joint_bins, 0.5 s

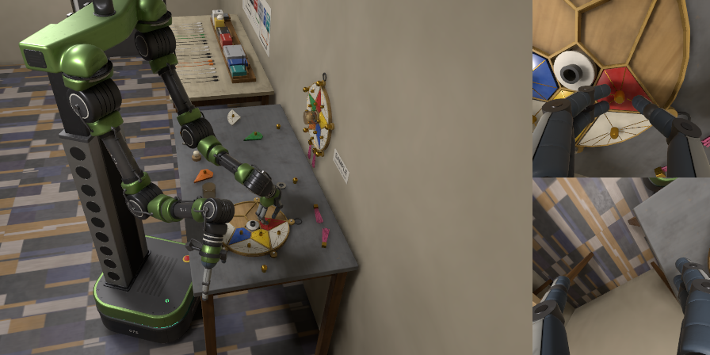R joints 20 17 102 -38 -101 -123, 520 -451 972, 0 0 -100, 0 100 0, 126, tips 0 -75 146, 12 74 147, -12 74 147. L joints -32 31 59 -40 -85 -97, 611 -28 846, 0 0 -100, 65 76 0, 27, tips 0 22 145, 12 -21 147, -12 -22 146. Torso joints 668. Base. Camera 839 -1263 2110, -15 75 -64, 97 23 4

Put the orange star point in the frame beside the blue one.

128 128 128 128 128 128 255 128 128 128 128 128 128 128 128 128 128 90 208 127 92 107 54 128 128 128 128 128 128 128 128 128 128 128 128 128
